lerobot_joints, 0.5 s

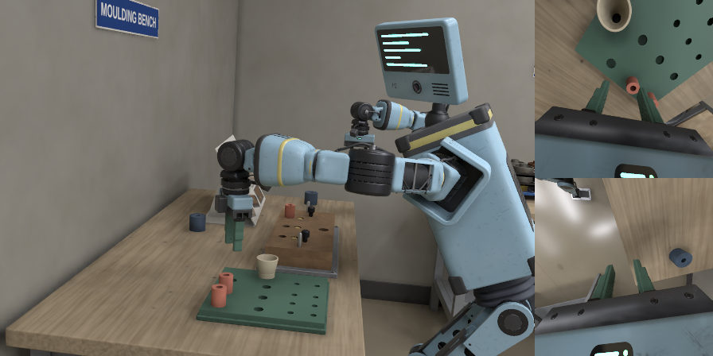R joints 151 73 -112 111 -77 97 116, 431 -402 171, -1 0 -100, 98 19 -1, 33. L joints 145 73 -119 82 -81 89 51, 487 555 111, 0 -1 -100, -70 71 0, 49. Torso joints 406. Base. Camera -59 1699 519, 37 -91 -19, -92 -39 6
{"right_j1.pos": 151.2, "right_j2.pos": 72.9, "right_j3.pos": -111.9, "right_j4.pos": 111.1, "right_j5.pos": -76.7, "right_j6.pos": 97.4, "right_j7.pos": 115.9, "right_grip.pos": 30, "left_j1.pos": 145.0, "left_j2.pos": 72.8, "left_j3.pos": -119.2, "left_j4.pos": 81.5, "left_j5.pos": -81.3, "left_j6.pos": 89.3, "left_j7.pos": 51.3, "left_grip.pos": 45, "t1.pos": 406.0, "forward.pos": 0.0, "left.pos": 0.0, "turn_left.pos": 0.0}

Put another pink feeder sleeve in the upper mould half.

{"right_j1.pos": 151.2, "right_j2.pos": 72.9, "right_j3.pos": -111.9, "right_j4.pos": 111.1, "right_j5.pos": -76.7, "right_j6.pos": 97.3, "right_j7.pos": 115.9, "right_grip.pos": 30, "left_j1.pos": 141.3, "left_j2.pos": 73.5, "left_j3.pos": -122.8, "left_j4.pos": 76.3, "left_j5.pos": -81.1, "left_j6.pos": 82.9, "left_j7.pos": 45.1, "left_grip.pos": 45, "t1.pos": 406.3, "forward.pos": 0.0, "left.pos": 0.0, "turn_left.pos": 0.0}
